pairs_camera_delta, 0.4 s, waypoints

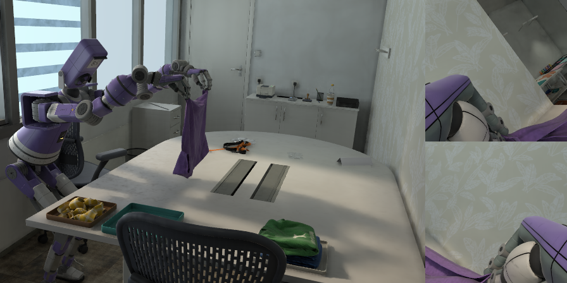R -113 -200 1870, 57 77 29, 81 -58 -3, 0, tips 14 43 125, 23 51 126, 4 46 125, -13 47 122. L -35 -263 2114, 42 89 -19, -61 43 66, 0, tips 13 -40 125, 23 -50 126, 4 -53 126, -13 -47 122. Base. Camera 782, 6 -96 -26

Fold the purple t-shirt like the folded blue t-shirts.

R: position x=+5 y=+4 z=+0 rotation rx=+0.1 ry=-0.1 rz=+0.3 thumb thumb_x=+5 thumb_y=+30 thumb_z=-14 index index_x=-4 index_y=-21 index_z=-10 middle middle_x=+2 middle_y=-8 middle_z=-5 ring ring_x=+0 ring_y=+1 ring_z=+0 | L: position x=+5 y=+4 z=+0 rotation rx=+0.1 ry=-0.1 rz=+0.3 thumb thumb_x=+6 thumb_y=-32 thumb_z=-15 index index_x=-4 index_y=+19 index_z=-9 middle middle_x=+1 middle_y=+10 middle_z=-6 ring ring_x=+0 ring_y=+0 ring_z=+0 | base forward=+29 left=+0 turn_left=-0.2
